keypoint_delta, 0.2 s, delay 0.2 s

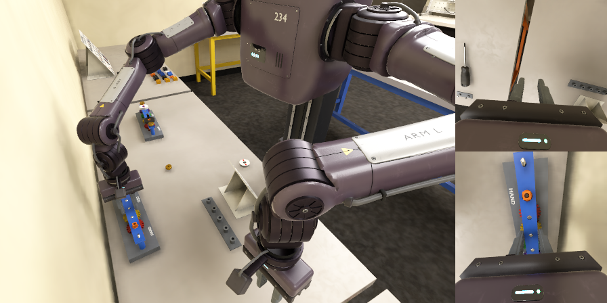R -308 623 536, 0 100 0, -87 0 -50, 27. L 79 488 226, 0 100 0, -60 0 80, 28. Base. Camera 699, 0 60 80, 100 0 0

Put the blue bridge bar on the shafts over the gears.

R500503501475500486522500513 L500500500500500500500500500 B500500500
